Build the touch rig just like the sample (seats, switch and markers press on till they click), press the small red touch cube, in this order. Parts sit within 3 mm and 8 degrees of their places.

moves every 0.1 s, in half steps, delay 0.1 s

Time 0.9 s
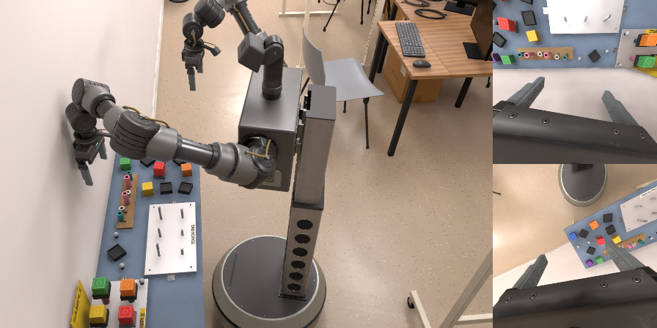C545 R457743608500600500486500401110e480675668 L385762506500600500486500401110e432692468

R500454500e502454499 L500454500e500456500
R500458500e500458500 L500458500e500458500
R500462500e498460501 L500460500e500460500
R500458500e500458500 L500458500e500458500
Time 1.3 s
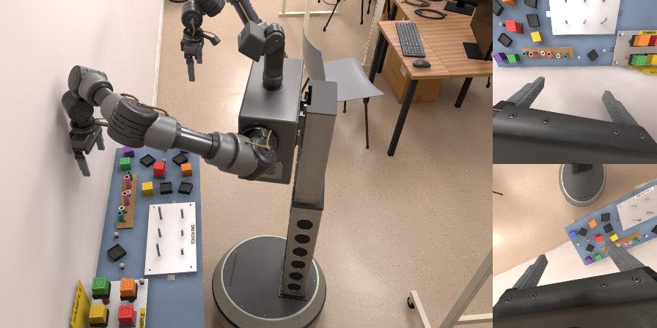C545 R457735608500600500486500401110e481665667 L385753506500600500486500401110e433682468

R501456502e500456500 L500456500e500456500
R502454499e500454500 L500454500e500454500
R502456499e500456500 L502454499e500454500
R500458500e500458500 L502458499e500458500
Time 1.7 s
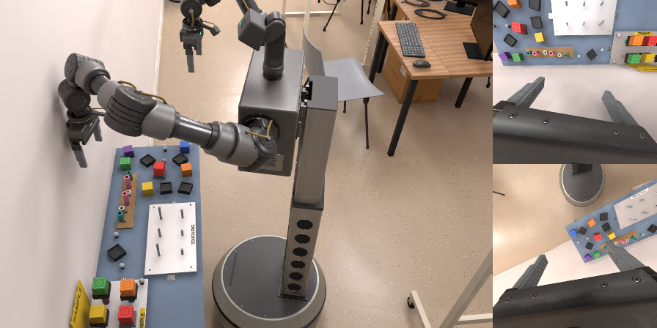C545 R457724608500600500486500401110e481656667 L385743506500600500486500401110e433673468

R500460500e498460501 L500462500e499460498
R500456500e500458500 L500458500e500458500
R500458500e500458500 L500458500e500458500
R500460500e500458500 L500458500e500458500
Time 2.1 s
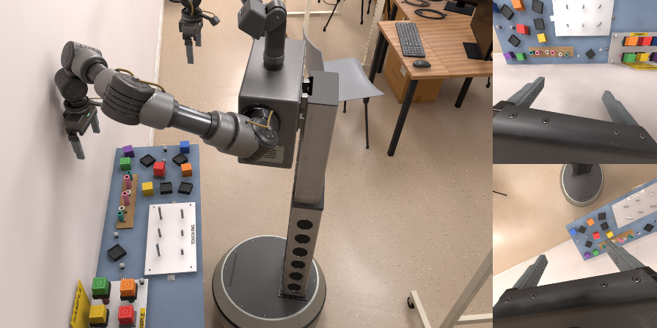C545 R456715608500600500486500401110e481647667 L385734506500600500486500401110e433664468

R502460499e500458500 L500458500e500458500
R500458500e500458500 L500458500e500458500
R500458500e500458500 L500458500e500458500
R500458500e500458500 L500458500e500458500
